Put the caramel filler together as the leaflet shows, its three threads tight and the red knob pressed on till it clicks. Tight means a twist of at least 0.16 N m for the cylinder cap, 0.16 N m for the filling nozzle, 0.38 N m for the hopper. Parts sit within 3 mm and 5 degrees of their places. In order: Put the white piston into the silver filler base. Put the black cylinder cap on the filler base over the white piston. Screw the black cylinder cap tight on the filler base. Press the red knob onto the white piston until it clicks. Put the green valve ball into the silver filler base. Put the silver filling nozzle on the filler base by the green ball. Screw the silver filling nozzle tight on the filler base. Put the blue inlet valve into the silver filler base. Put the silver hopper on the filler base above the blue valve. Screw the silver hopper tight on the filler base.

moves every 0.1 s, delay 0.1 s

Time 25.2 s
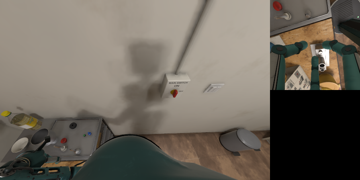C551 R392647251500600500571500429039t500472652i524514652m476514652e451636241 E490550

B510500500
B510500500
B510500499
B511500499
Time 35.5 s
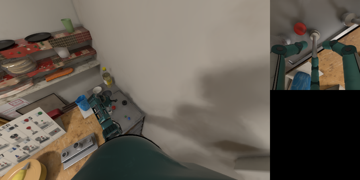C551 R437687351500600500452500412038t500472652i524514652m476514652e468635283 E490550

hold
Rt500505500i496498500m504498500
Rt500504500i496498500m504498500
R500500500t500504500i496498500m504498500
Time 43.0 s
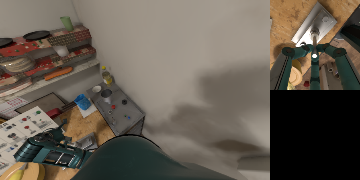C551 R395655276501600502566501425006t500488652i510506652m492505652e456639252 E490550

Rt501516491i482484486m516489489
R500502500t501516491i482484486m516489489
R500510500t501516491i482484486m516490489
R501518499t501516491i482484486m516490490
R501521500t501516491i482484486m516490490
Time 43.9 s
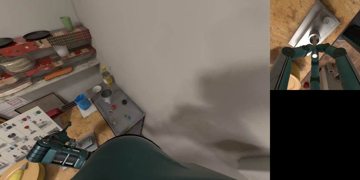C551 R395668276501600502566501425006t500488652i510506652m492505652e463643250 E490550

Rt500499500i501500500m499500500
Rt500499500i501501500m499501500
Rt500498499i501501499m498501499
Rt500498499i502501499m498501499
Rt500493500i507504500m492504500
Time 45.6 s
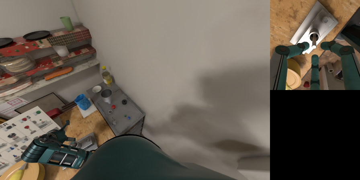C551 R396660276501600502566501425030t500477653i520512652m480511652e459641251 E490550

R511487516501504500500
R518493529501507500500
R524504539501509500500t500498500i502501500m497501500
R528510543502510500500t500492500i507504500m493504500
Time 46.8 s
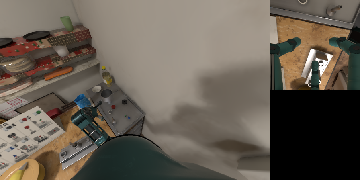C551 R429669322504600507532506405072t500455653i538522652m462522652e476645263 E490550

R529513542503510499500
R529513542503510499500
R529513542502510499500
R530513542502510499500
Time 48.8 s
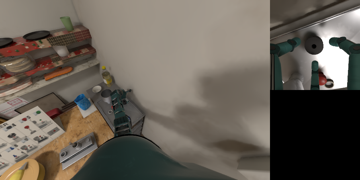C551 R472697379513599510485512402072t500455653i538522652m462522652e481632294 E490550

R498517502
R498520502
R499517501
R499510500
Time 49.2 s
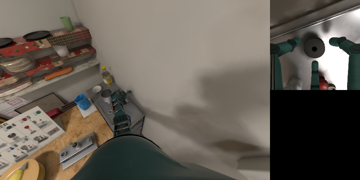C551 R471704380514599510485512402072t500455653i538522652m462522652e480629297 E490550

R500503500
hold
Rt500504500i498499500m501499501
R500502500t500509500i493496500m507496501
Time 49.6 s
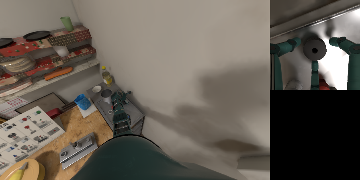C551 R471705380513599510485512402071t500455653i538522652m463521652e480628298 E490550

Rt500513500i490494500m510494501
Rt500513499i490494500m510494500
Rt500506499i494497500m504498500
Rt500501500i499500500
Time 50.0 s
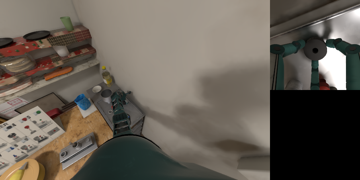C551 R471706380513599510485512402050t500468653i530517653m471516652e480628298 E490550

Rt500507498i492495497m508495498
R501501500500500499500t500514495i484491494m516491494
Rt500518493i478488491m521488491
hold
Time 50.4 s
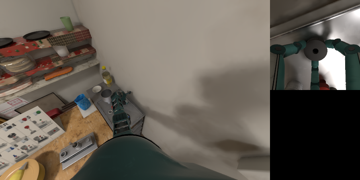C551 R471706380514598510486512402047t500469652i529517652m473516652e479628298 E490550

R500500500
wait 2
R500498500
R500491500e500491500
R500483500e500481500
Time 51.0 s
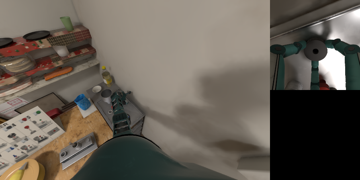C551 R471705380514598510486512402047t500469652i529517652m473516652e479627298 E490550

R500477500e500477500
R500478499e500478500
R500482500e500480501
R500491500e500489501
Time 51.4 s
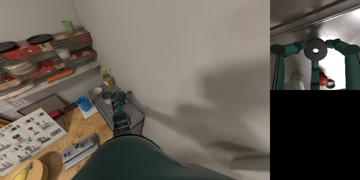C551 R471706380514598510486512402047t500469652i529517652m473516652e479627298 E490550

hold
hold
hold
R500499500
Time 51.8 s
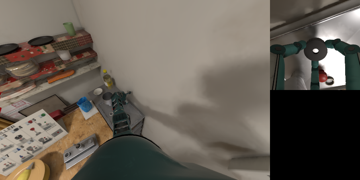C551 R471706380514598510486512402047t500469652i529517652m473516652e479628298 E490550

hold
R494496492500499500500
R485492482500497500500
R477487471500495500500
R472483463500494500500
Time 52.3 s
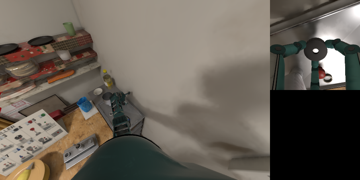C551 R466703374514598511489513401047t500469652i529517652m473516652e479635288 E490550

R469482459500493500500
R470482458500493500500
R471482459499493500500
R472483460499493500500
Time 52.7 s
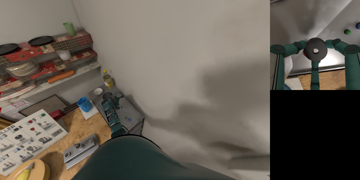C551 R453695357512598513499513401047t500470652i529517652m473516652e479642273 E490550

R472483460499494500500
R471482459499494500500
R470481458499493500500
R470481458499493499500
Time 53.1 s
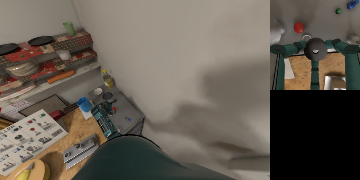C551 R441687339511598514509513401047t500470652i529517652m473516652e479645263 E490550

R470481458499493499500
R470481458499493500500
R470481459499493500500
R469483459500493500500
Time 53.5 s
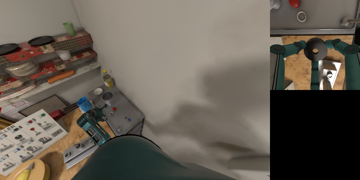C551 R428679321510598515520513403047t500470652i529517652m473516652e476646258 E490550

R469483459500494500500
R469482458499494500500
R468481458499493500500
R468481459499493500500
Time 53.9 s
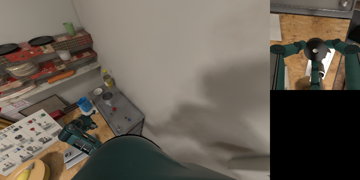C551 R413670300508598516531513406047t500470652i529517652m473516652e469645254 E490550

R469481460499493500500
R471482461499493500500
R473487463499494500500
R474492466500494500500
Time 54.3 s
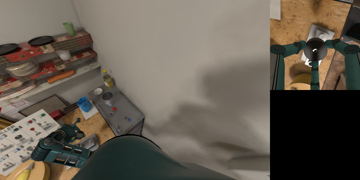C551 R401663285507598517539513409046t500470652i529517652m473516652e460641249 E490550

R482503476500496500500
R492515489499498500500
R499515498
hold
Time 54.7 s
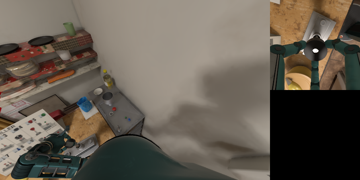C551 R395666276507598517544512411046t500470652i529516652m473516652e458641247 E490550

hold
R500500500500500501500
hold
hold
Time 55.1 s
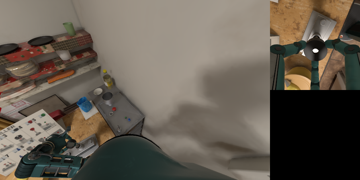C551 R395667276506598517544512411046t500470652i529516652m473516652e459641246 E490550

R499505499
R498512499
R499513499
R500508500
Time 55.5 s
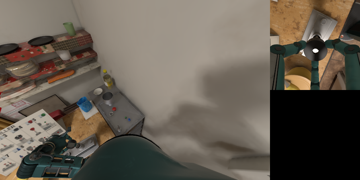C551 R394671276506598517544512411046t500470652i529516652m473516652e460641246 E490550

R501505500
R500504501
R499503501
hold
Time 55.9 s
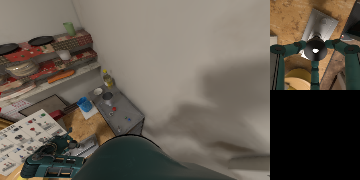C551 R394673276506598517544512411046t500470652i529516652m473516652e460641246 E490550

hold
R501510500
R502521500
R501526501
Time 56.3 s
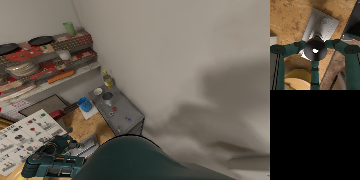C551 R394676276505598517544513411046t500470652i528516652m473516652e461642246 E490550

R501532501
R500534501
R499524500t500506498i492495497m508495497
R501512499t500497502i502501502m498501502
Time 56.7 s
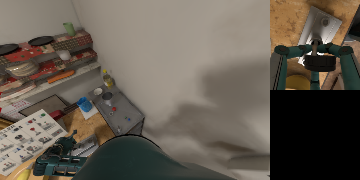C551 R394687276506598516544512411009t500485646i511506645m491505644e464643246 E490550

R502504500499500501500t500485505i514508506m484509507
R502500501496500502500t500477506i522513507m476514508
R502499502492500503500i520512505m479512505
R502500502489499503500t500489501m481511504
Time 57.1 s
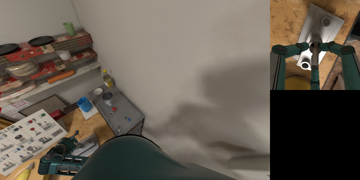C551 R395689277503599510544508410050t500464653i529517652m474515651e465644247 E490550

R501500503489496503500m491505502
R501499502493482502500m497502500
R501499500498467501500
R501499499500461500500
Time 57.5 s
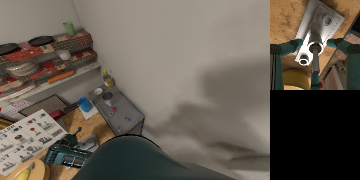C551 R396689277500600500560500420062t500461652i534519652m465520653e470645249 E490550

R500499500500463500500t500502500i498499500m502499500
R500500500500476501500t500508500i493496500m507496500
R500501501500494501500t500503500i499499500m501499500
R500501500500520500500t500505499i493496499m507496499
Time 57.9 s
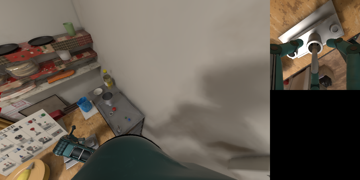C551 R395689276500600500588500453054t500465652i530518652m469518652e473646250 E490550

R500501499500542499500t500502500i498499500m501499500
R499500499500552500500t500504500i496498500m504498500
R499499500500554500500t500504501i497498501m503498501
R499499500500554500500t500504500
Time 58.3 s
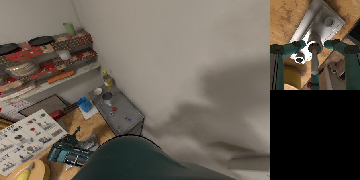C551 R395689277500600500544500410047t500469652i527516652m472516652e465644249 E490550

R499500500500554500500i496498499m504498499
R499500500500553499500t500510497i488493495m512493495
R499500500500549499500t500497500i503502500m498501500
R500500500501530499500t500489501i511506501m490506501
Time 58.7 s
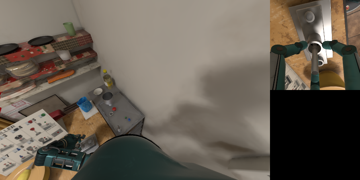C551 R395689277499600500466499406030t500476651i520511650m480512650e453637250 E490550

R500500500500507499500t500485501i515509502m486508502
R500500500500479500500m491505501
R501500500500457500500t500496500i504502500
R502500499500448500500
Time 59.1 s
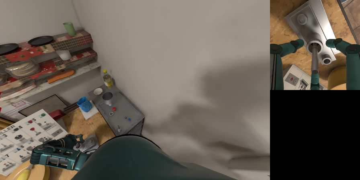C551 R395690277500600500471500404060t500461652i534519652m467519652e457639249 E490550

R501500499500447500500
R500500500500447501500
R500500500500447501500
R500500500500448500500
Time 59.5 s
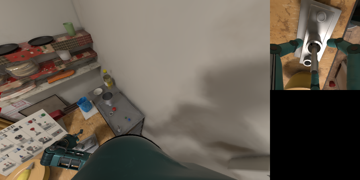C551 R395689276500600500549500413062t500460652i534520652m466519653e468645249 E490550

R500499501500451501500t500502500i498499500m503499500
R500499501500469501500t500508500i493496500m507496500
R501500501500492501500t500503500i499499500m501499500
R501501501499520500500t500505499i493496498m507496498
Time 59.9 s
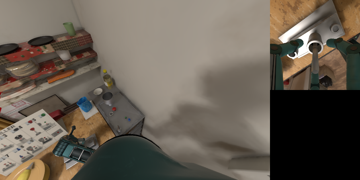C551 R395689276500600500588500452052t500466652i530517652m470517653e473646250 E490550

R501501500499542500500t500502500i499499500m502499500
R499500500500552500500t500504500i497498500m504498500
R499500500501554500500t500504501i498499501m503498501
R499500500501554499500t500504500i497498500
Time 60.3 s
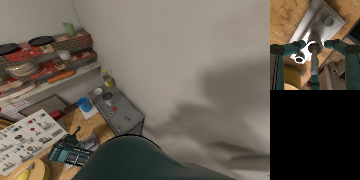C551 R395689277499600499545500410046t500469652i528516652m473515652e466644249 E490550

R499500500500554499500t500503499i496498499m505497499
R499499500500554500500t500510497i488493496m513493495
R500499500500550500500t500496500i503501500m496502500
R500499500500530499500t500488501i510506501m488507501
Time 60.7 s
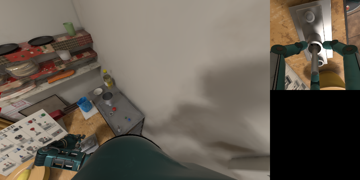C551 R395689277499600500466500406030t500476651i520512650m481511651e454638250 E490550

Rt500485502i514508503m484509502
Ri509505501m490506501
Rm496502500
hold
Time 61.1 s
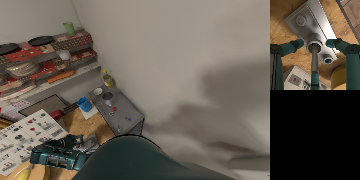C551 R395689277500600500450500413061t500461653i533519652m466519653e452636251 E490550

hold
R499501500500478500500
R500500500500456500500
R502500500500448500500
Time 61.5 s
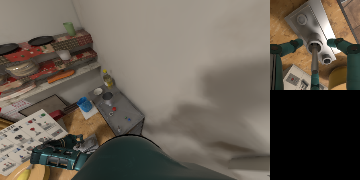C551 R395690277500600500471500404061t500461653i534520652m466520652e457639249 E490550

R501500500500447500500
R501500500500447501500
R501500501500447501500
R500501501500447501500
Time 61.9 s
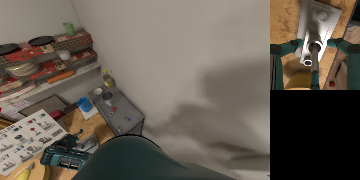C551 R395689276501600500557500418061t500461653i534520652m466520652e468645249 E490550

R500501501500451501500t500503500i498499500m502499500
R500500500500469501500t500509500i493496500m507496500
R500500500500492501500t500502500i498499500m502499500
R501500500500520500500t500508497i490494497m510494497
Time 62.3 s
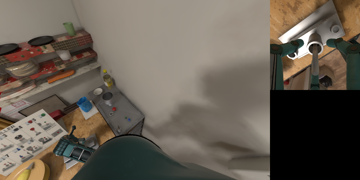C551 R395690276500600500588500453053t500466653i530518652m470518652e473646250 E490550

R501500500500542499500t500504500i497498500m503498500
R499500499500552500500i497498501m503498501
R499500500500554500500t500499501i501501501m499501501
R499500500500554500500t500507498i491495497m509495497
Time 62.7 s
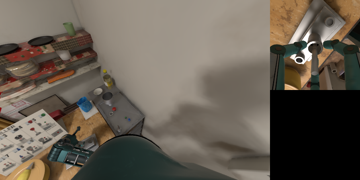C551 R395690276500600500545500410043t500471652i526515652m474515652e466644249 E490550

R500500500500554500500t500501500i498499500m502499500
R500500500500554499500t500505498i494496498m506496498
R500500500500550499500t500504499i495497499m505497499
R499499501501530499500t500501499i499499499m501499499
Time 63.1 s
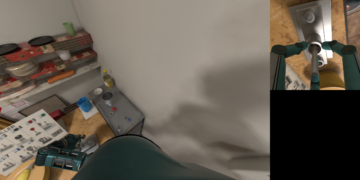C551 R395690277499600500466500406033t500474651i521512651m479512651e453638250 E490550

R499500501500506499500t500491501i508505501m492505501
R500500500500479500500t500485502i514508502m487508502
R501500500500457500500m488507502
R502499500500448500500t500493501
